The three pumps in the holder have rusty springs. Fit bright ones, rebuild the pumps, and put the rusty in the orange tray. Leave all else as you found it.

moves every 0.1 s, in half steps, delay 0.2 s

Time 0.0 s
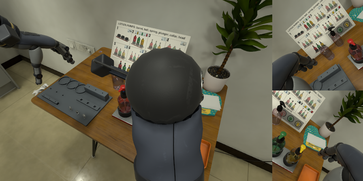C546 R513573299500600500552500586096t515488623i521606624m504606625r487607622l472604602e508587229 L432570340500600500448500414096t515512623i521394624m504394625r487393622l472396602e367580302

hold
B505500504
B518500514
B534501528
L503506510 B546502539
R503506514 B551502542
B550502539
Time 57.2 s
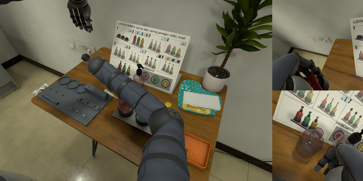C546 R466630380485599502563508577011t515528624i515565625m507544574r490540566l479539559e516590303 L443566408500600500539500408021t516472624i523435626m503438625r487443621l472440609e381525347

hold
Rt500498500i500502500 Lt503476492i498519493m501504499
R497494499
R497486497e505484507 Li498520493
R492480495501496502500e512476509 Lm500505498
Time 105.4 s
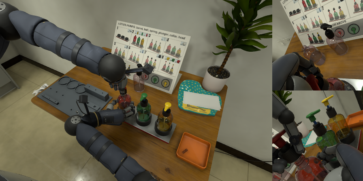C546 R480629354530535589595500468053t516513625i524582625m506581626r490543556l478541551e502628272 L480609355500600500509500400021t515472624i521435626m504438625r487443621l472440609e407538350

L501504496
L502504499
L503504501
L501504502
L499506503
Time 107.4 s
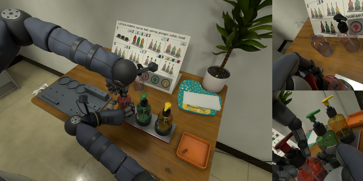C546 R480629354530535589595500468053t515513625i524581625m506581626r490543556l478541551e502628272 L480613355500600500539500408020t514472624i523435626m504438625r487443621l472440609e415542349

L500508500498538501500
L499508503500576500500e442486510
L497508503500598500500e421482512
L498508501500604500500e414492510
L500508500500604500500e411502507
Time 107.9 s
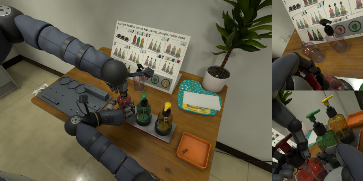C546 R480629354530535589595500468053t515513625i524581625m506581626r490543556l478541551e502628272 L480613355500600500504500400020t516472624i523435626m504439625r487443621l472440609e409540350

L501506502500604500500e411502502
L501506502500602500500
L500506500500600500500e442490493
L500506500499586498500e465480491
L500506500499570498500
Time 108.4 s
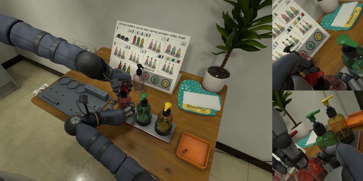C546 R480629354531535589595500467053t515513625i524581625m506581626r490543556l478541551e502628272 L480614356499600500423499437020t517472625i522435626m504439624r487443621l472440609e387539352

L500506500500562500500
L500504500500560500500e488536507
L502504499499562498500t503472490i498523491m500504499e485568512
L500506500497564499500
L500506500498566501500
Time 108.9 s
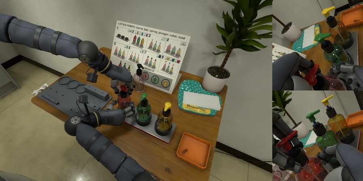C546 R480629354531535589595500467053t515513625i524581625m506581626r490543556l478541551e502628272 L481614356500600501400500494020t517472625i523435626m504439624r487443621l472440609e382538351

L500506500501576502500
L499506498500586500500
L499506498500596500500e570542506
L499506498500602500500
L501506497500604500500
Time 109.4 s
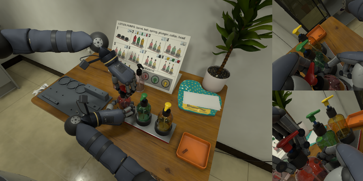C546 R480629354530535589595500468053t515513625i524581625m506581626r490543556l478541551e502628272 L481614356500600500419500558020t516472624i524435626m504439625r487443621l472440609e386555354

L499506498500604500500t504473491e607508491
L499506498501604502500
L499506498501600502500t504477492i497519493m500503499
L500506500501570502500t502490498i498508498m500501500
L498504501500534500500t500501500i500499500m500499500
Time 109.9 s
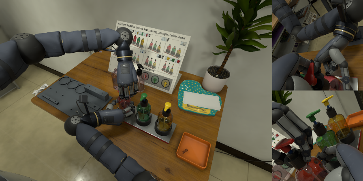C546 R480629354531535589595500468053t515513625i524581625m506581626r490543556l478541551e502628272 L481614355500600500499500600020t515472625i524435626m504439625r487443621l472440609e410559352

L494504502500506500500t500502500i501498500m500498500r500498500l500498500e502496499
L494504502501490502500t500502500i501497500m500497500r500496500l500496500e491494503
L497504503501456502500t500503500i501496500m500496500r500495500l500495500
L496502501500416500500t500509500i499491500m500488500r500488500l501488500
L496500501499394498500t500513499i498488499m500483500r500482500l500484500e391498523
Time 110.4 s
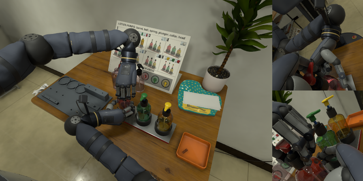C546 R480629354530535589595500468053t515513624i524581625m506581626r490543556l478541551e502628272 L481615355499600500515500599026t515475625i524432626m504436625r487440621l472438609e418559350

L496496501501390497500t500510499m500487500r500484500l500486500
L500496500502388499500t500505500i498495500r500490500l500490500
L502498499499388498500t500501500e400476500
L502496499499400498500r500498500
L499496498501412497500t500499500e446438492
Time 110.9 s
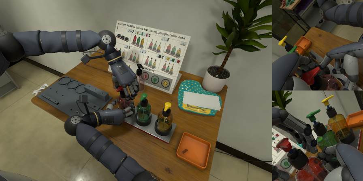C546 R480629354530535589595500468053t515513625i524581625m506581626r490543556l478541551e502628272 L480615355499600501427499568053t515488624i522419625m504420625r487420621l472419610e393558354

L499498498501420497500
L502498499499430498500e490424489
L502498499499438498500
L499498498500442500500e513442489
L499500496500442500500e505484496
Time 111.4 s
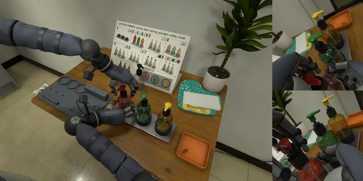C546 R480629354530535589595500468053t515513625i524581625m506581626r490543556l478541551e502628272 L480615355499600500400499500052t515487624i521419626m504420625r487419621l473417609e381543352

L499500498500436500500e504522505
L501500502500426500500
L501498504500418500500
L503498501502406499500
L504498499502394499500e580502503
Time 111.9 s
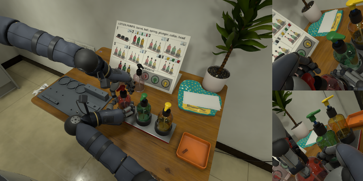C546 R480629354531535589595500468053t515513624i524581625m506581626r490543556l478541551e502628272 L480615355499600499418499443052t515487624i521419626m504420625r487419621l473417609e383539352

L502498499500390500500
L500500500501388502500e604506492
L500502500501388502500
L501500497499400503500t500494500i500506500m500506500r500506500l500505500e588516485
L501500497499434503500t500488500i500512500m500512500r500512500l500511500
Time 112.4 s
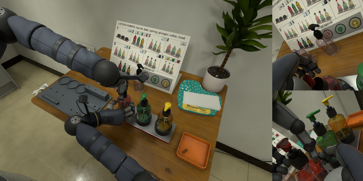C546 R480629354530535589595500468053t515513625i524581625m506581626r490543556l478541551e502628272 L480614355501600500500500400052t515487624i521419626m504420625r487419621l473417609e403541352

L499500498499468503500t500488500i500512500m500512500r500512500l500510500
Lt500489500i500514500m500512500r500512500l500510500
L500500500500500500500t500490500i500507500m500507500r500505500l500510500
L500500500t500502500m500505500r500505500l500505500
Lt500498499i500505499m500501500r500507500l500508500
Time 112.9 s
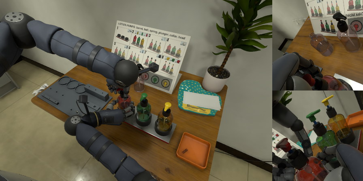C546 R480629354530535589595500468053t515513625i524581625m506581626r490543556l478541551e502628272 L480614355500600500541500409025t515474625i521434626m504435625r487434622l472431610e416544349

Lt501485496i499511497m500503499
Lt502472491i499516495m500505498
L500500500500514500500t503468488i499519493m501507497
L500500500500552500500
L498500501500586500500t503469488i498521492m501509496r500502500l500501500e432482512
